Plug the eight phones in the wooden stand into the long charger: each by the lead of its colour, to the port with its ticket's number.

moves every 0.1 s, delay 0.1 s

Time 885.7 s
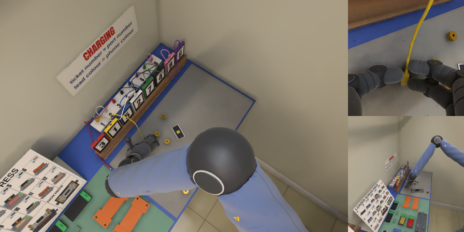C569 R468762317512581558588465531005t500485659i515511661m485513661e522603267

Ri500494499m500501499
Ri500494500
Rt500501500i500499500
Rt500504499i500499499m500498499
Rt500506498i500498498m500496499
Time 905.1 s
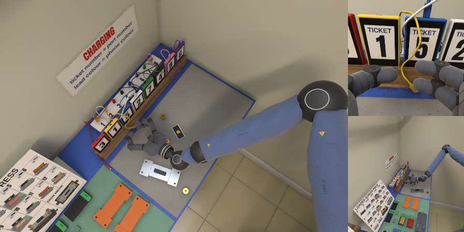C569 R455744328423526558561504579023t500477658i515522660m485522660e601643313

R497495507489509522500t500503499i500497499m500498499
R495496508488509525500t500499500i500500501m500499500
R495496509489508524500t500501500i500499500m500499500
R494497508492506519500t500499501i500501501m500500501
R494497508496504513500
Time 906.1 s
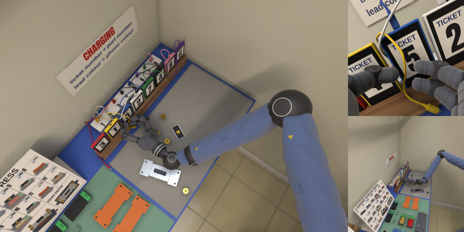C569 R449742336426505567560550563021t500478658i515521660m485521660e588658315

hold
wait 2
R501498498t500505500i500495500m500495500
hold
R501498498i500495500m500495500
Rt500503500i500495500m500495500
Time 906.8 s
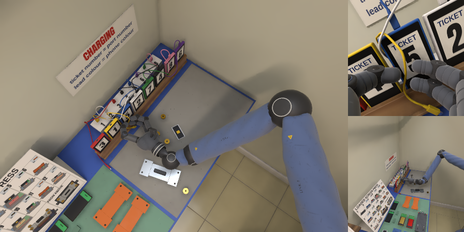C569 R449742336426505567560550563012t500482658i515516660m485516660e588658315

Rt500503500i500495500m500495500
Rt500503500i500495500m500495500
Rt500504500i500495500m500495500
Rt500504500i500495500m500495500
Rt500504500i500496500m500496500
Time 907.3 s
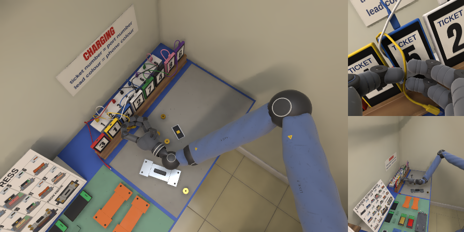C569 R449742336426505567560550563000t500487659i515509661m485509660e588658315

Rt500504500i500494500m500495500
Rt500505500m500494500
Rt500505499i500495499
Rt500503498i500497498m500498498
Rt500505496i500494496m500496497
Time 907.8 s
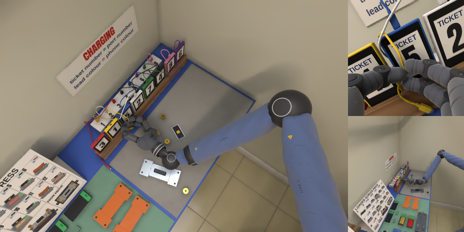C569 R449742336426505567560550563000t500489660i515507662m485505661e588658315

Rt500507496i500493496m500495497
hold
hold
Rt500506496
R502497498
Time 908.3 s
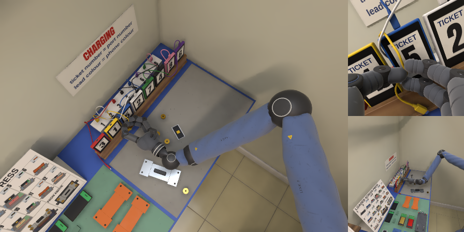C569 R449742336426505567560550563000t500490660i515506661m485504661e588658315

R503494497499500497500e510496500
R505490496497499495500e520486500
R509484495496498492500e526470498
R511482493495498490500e528462496
R509484493495498491500
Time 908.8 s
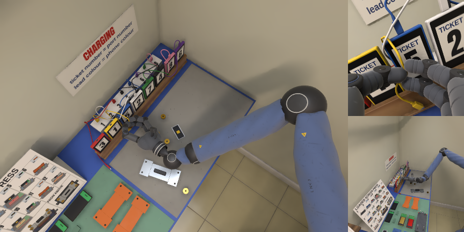C569 R452737334426516565564547561000t500490660i515506661m485504661e598648314

R507489495496499493500
R504493498497499495500
hold
hold
hold
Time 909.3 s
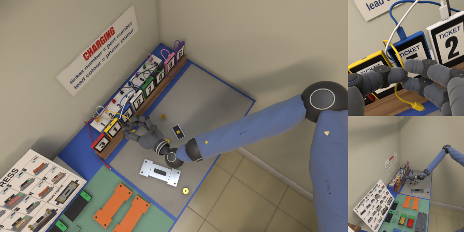C569 R453735333426524564566545560000t500490659i515506661m485504661e604643313

hold
hold
R502499498497500499500
R504501496494500497500
R507502494490500494500e509491498
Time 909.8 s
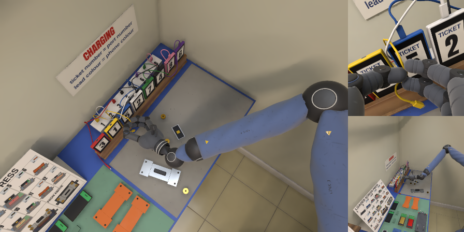C569 R454736332427528562567546558000t500490659i515506661m485504661e606642313

R508504493486501492500e507486497
R509506493482502490500e502484496
R509509494479502487500e498486496
R508511496477502485500
R507515499476503484500
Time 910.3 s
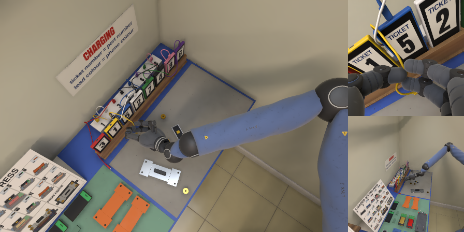C569 R458742329436559550577549541000t500490659i515506661m485504661e608635311

R505517501477503484500
R502516503479503485500
R500513503483502488500
R500509501489501491500
R501504500494501495500
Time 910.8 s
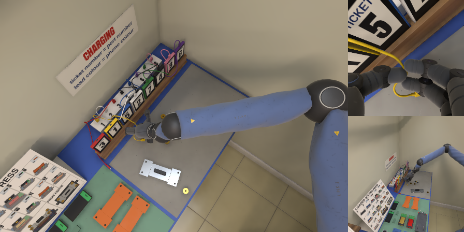C569 R459751330455585528589540522000t500490659i515506661m485504661e601640312

R501500499497501498500
R501498500499500499500
hold
hold
hold
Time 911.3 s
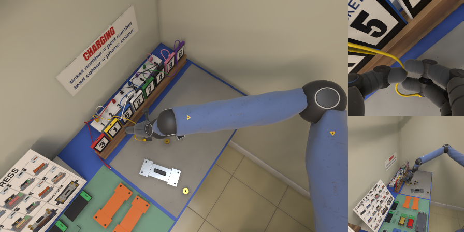C569 R459752330457586526590539521000t500490659i515506661m485504661e600641313

R504498496498504500500
R508497493495509500500
R511498491493514499500
R511501490492517498500
R505506492494514497500
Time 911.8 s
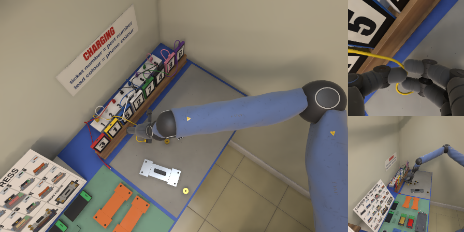C569 R463752326462589525592539500000t500490659i515506662m485504661e599642313

R499510496495509497500
R494512499497504497500
R492511500498502497500
R493508500499501497500
R496504500
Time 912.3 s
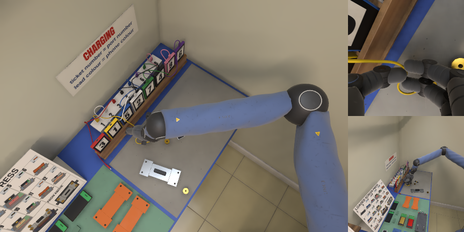C569 R460759326469592523594534489000t500490659i515506662m485504661e592649314

R499500499
R500498499500500500500
R501498499
hold
hold
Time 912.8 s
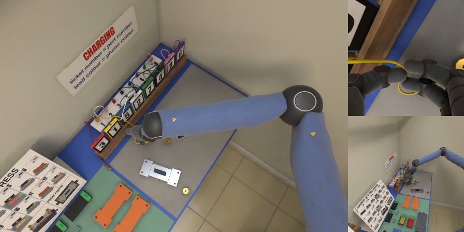C569 R460759326470593522594533489000t500490659i515506662m485504661e590650314

hold
Rt500505497i500496497m500498498
Rt500497498i500504498m500506499
Rt500489500i500514499m500515500
Rt500486500i500516499m500516500
Rt500488501i500514500m500514500
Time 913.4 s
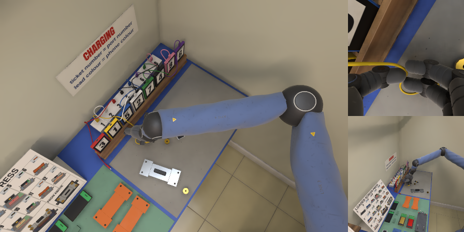C569 R460759326470593523594533489007t500483659i515514660m485513660e591649314

Rt500495500i500507500m500507500
hold
hold
hold
hold
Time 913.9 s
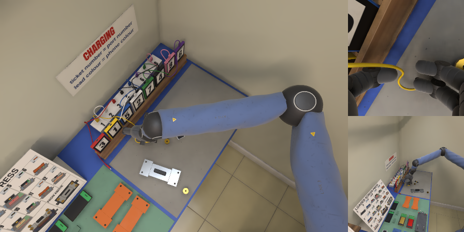C569 R460759326470593523594533489025t500476659i515523660m485523660e591649314

hold
hold
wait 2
R501497499
R502495498
R503492497
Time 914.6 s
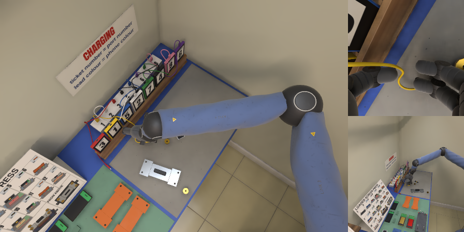C569 R460759326470593523594533489025t500476659i515523660m485523660e591649314

R504488496500499500500
R506485495500496498500
R509483492501490495500e500500500
R512482489501482491500e497502500
R514483486501473487500e493504500
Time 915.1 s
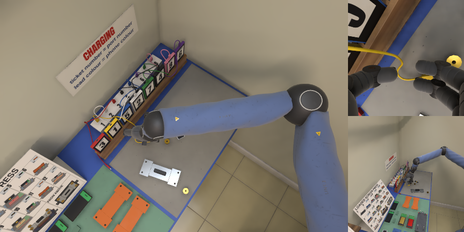C569 R464752322473594519596527504025t500476659i515523660m485523660e593647314

R515486488502465485500e489505500
R515490492502461485500
R514494496501460486500
R512497498500462488500
R510498500499469490500
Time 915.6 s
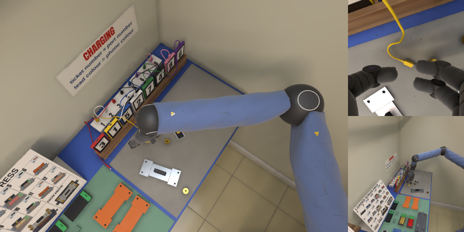C569 R471748319488599509575503566025t500476659i515523660m485523660e589648313

R507498500499479494500e490501499
R505498499499488496500e492495498
hold
R501498499500499500500
hold
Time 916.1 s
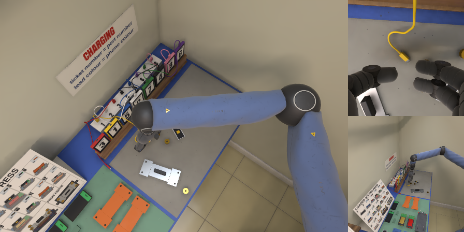C569 R473748319493600505559500581025t500476659i515523660m485523660e587646313

hold
R500501499500495499500t500501500i500499500m500499500e494500499
R498503497500488498500e490497498
R496507495500477497500
R495509494500470497500
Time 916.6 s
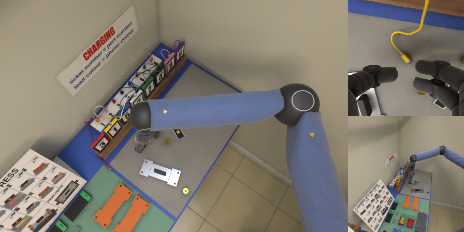C569 R472750318495600504543499590023t500476659i515523660m485522660e583645312

R497507495500478498500
R499502497500490499500
R500499498500496500500
R500499499500497500500
R501499499500497500500
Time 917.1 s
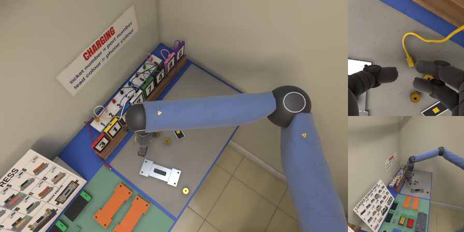C569 R470752316496600502521498598023t500476659i515523660m485522660e581648312

R501499499500497500500
R500499498500497500500
R500499498500497499500
R500500498500497499500
R501500499500497500500
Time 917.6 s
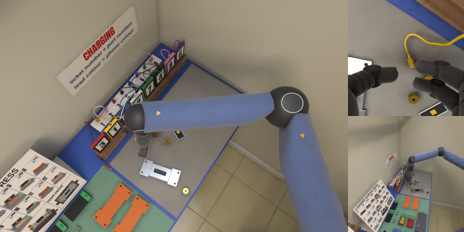C569 R470753316497600502515498599023t500476659i515523660m485522660e580649312

R501500499500497500500
R501499498500497500500
R500500498500497500500
R500499499500497500500
R501499499500497500500
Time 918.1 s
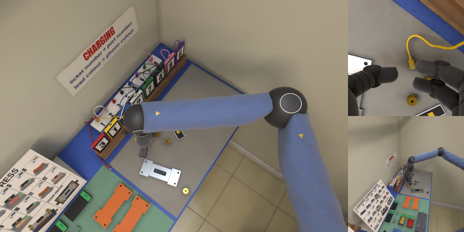C569 R470754316497600502509499600023t500476659i515523660m485522660e579649312

R501499498500497500500
R501499498500497499500
R500500498500497499500
R500500499500497500500
R501499499500496500500
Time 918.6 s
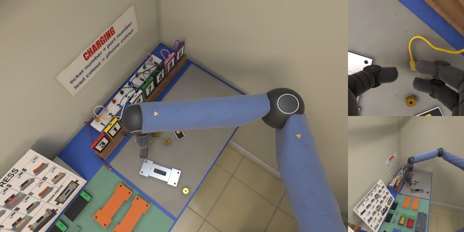C569 R469754315498600501504499600023t500476659i515523660m485522660e578651312

R501499499500497500500
R502499501500498500500e496493498
R503499503500498500500e496477495
R503498502500497500500e494470493
R501499498500497500500e490469491
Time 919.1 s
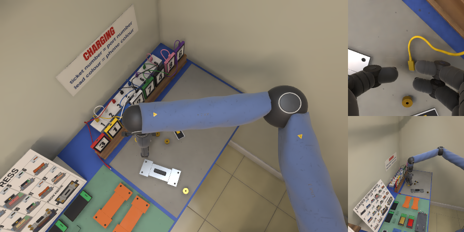C569 R470755316499600501498499600023t500476659i515523660m485522660e577642310

R498499495500496500500e487471490
R497501495500494500500e485467487
R499502497500493500500e480459482
R500503498499492500500e478458479
R500503498499492501500e478464479
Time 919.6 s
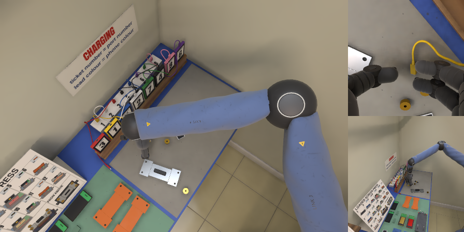C569 R469757315500600501487499599023t500476659i515523660m485522660e567620301

R501503498499492501500e478471479
R501503499500492501500e477475479
R500503499500492501500e475478479
R500506499499492500500e472482479
R501510499499492500500e472488481
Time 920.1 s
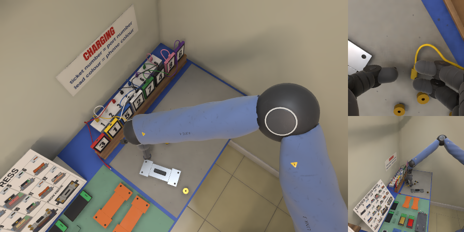C569 R468760314501600500472500596023t500476659i515523660m485522660e554604289

R502509499500494501500e479495487
R502505499e488499493
R502502500e491502496
Re491502497
R501499499
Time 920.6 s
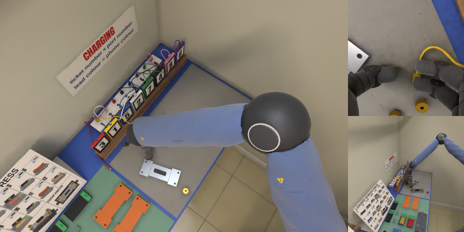C569 R468764314500600500467500594023t500476659i515523660m485522660e547601283

hold
hold
Rm500501501
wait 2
R501496499t500501499i500499500m500499500e493502497
R501493500t500503498i500498499m500498499e491498493
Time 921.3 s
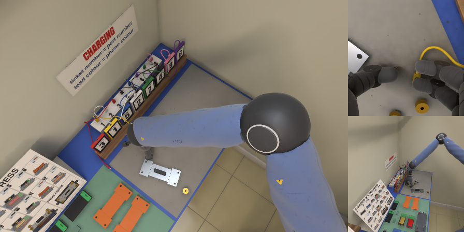C569 R468764314500600500467500594023t500477659i515523660m485522660e547600282

R500491504t500505498i500496499m500496499e490498493
R499491508e490500495
R499493510t500498501i500501501m500501501e489502495
R499496509t500497502i500501501m500502501e489504496
R500497505
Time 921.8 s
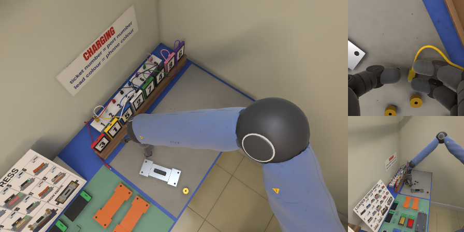C569 R467761318500600500467500594018t500479658i515520660m485519660e543597278

R501498501
hold
hold
hold
R499498501499501501500t500501500e496507503
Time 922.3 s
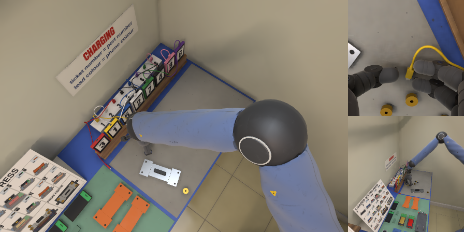C569 R467761319500600500467500594020t500478659i515520660m485520660e543597278

R498499502498501502500i500499500m500499500e498507504
R498501503497502504500e499509506
R499502503497502504500
R500503502
R501504501499501501500
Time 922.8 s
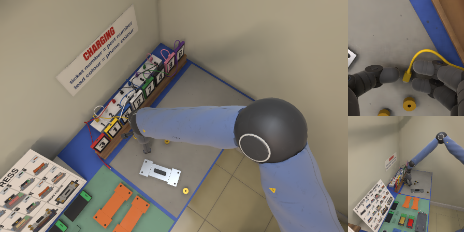C569 R466763320495600496470502595018t500479659i515520660m485520660e544598279

R501504500
R501502499
hold
hold
hold
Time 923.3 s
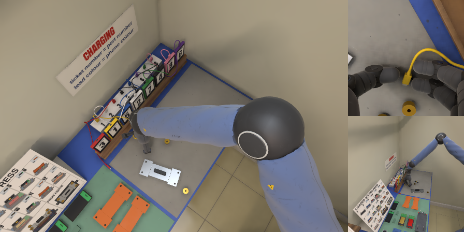C569 R466764320495600496471503596018t500479659i515520660m485520660e544599280

hold
hold
hold
R501498500500500501500
R501498500500501504500
R501497501500502508500
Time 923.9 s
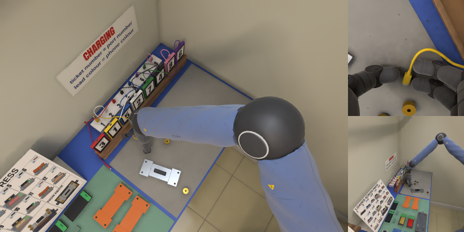C569 R466764321494600496471502596018t500479659i515520660m485520660e546599281

R501496501499503510500
R501497501499503510500
R501498500
R501498499500500502500
R500498499500500501500
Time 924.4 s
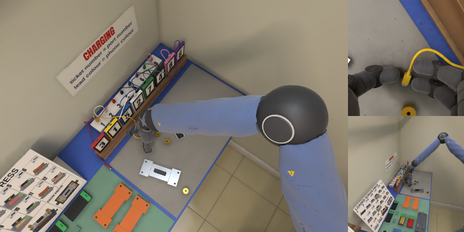C569 R465764321480598495474500597018t500479659i515520660m485519660e555600286

R501498499
hold
hold
hold
hold
